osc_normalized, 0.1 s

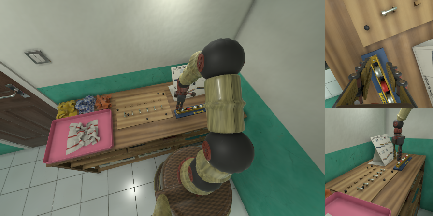R 515 -82 108, 0 0 -100, 95 -33 0, 35. Base. Camera 44 174 931, 50 -13 -85, -25 -97 0

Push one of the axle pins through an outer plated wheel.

[0.019, 0.045, -0.004, -0.002, 0.002, -0.118, 0.53, 0.000, 0.000, 0.000]
